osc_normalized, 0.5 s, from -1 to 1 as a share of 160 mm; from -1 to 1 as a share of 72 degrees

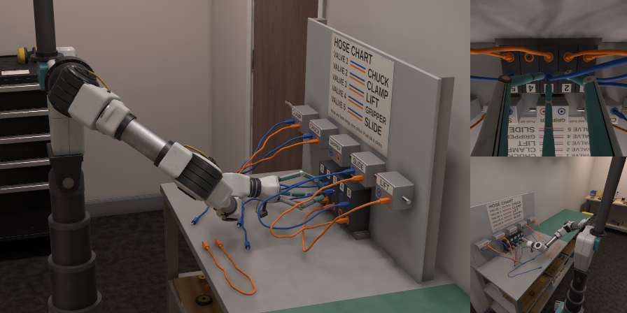R 748 -133 102, 98 -1 -19, 10 86 49, 21, tips 0 -17 200, 15 9 200, -15 8 200. Base. Camera -142 -2156 1025, 27 90 -34, 96 -29 1

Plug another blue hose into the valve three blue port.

[0.000, 0.000, 0.000, -0.003, 0.000, 0.000, 0.97, 0.000, 0.052, 0.003, -0.051, -0.031, 0.000, 0.056, -0.031, 0.000, 0.000, 0.000, 0.000]
